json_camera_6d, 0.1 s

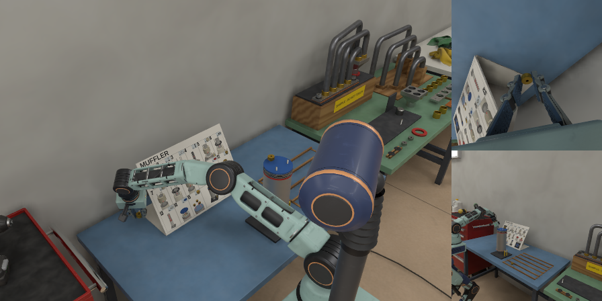R -332 240 1537, -3 50 86, -100 3 -5, 24. Base. Camera 1144, 0 -82 -57
{"arm": {"position": [-0.332, 0.240, 1.537], "rotation": [0.051, 0.865, -0.500, -0.998, 0.030, -0.050], "gripper": 0.024}, "base": [0.000, 0.000, 0.000]}

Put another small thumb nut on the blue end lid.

{"arm": {"position": [-0.330, 0.196, 1.508], "rotation": [0.050, 0.864, -0.501, -0.998, 0.030, -0.047], "gripper": 0.013}, "base": [0.000, 0.000, 0.000]}
